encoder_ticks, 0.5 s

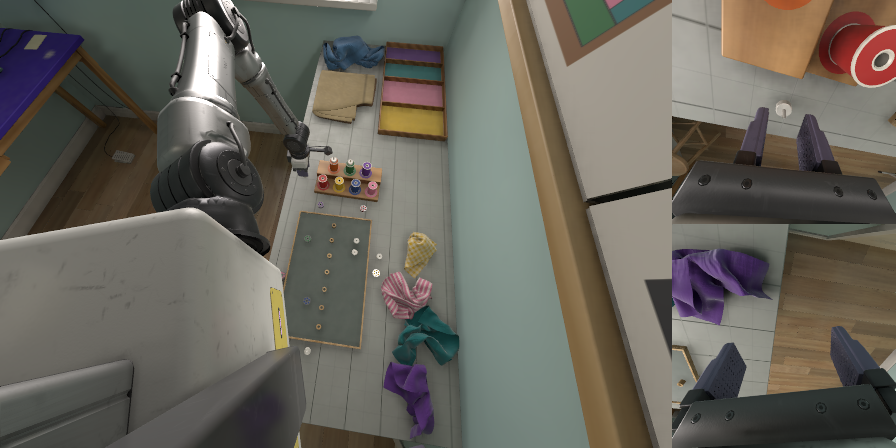R joints 16 69 -52 131 -129 79 -123, 293 -322 149, 0 0 -100, 0 -100 0, 94. L joints 30 93 -100 102 68 -22 8, 151 594 59, 0 0 -100, -26 -97 0, 34. Torso joints 550. Head 79 69. Camera 171 55 814, 7 35 -93, 98 -20 0
2226,2830,1454,3537,579,2952,651,94,2392,3111,907,3205,2821,1801,2138,34,550,2942,2831

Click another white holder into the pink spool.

2226,2830,1454,3537,579,2952,651,94,2377,3061,898,3152,2813,1828,2152,11,550,2942,2831
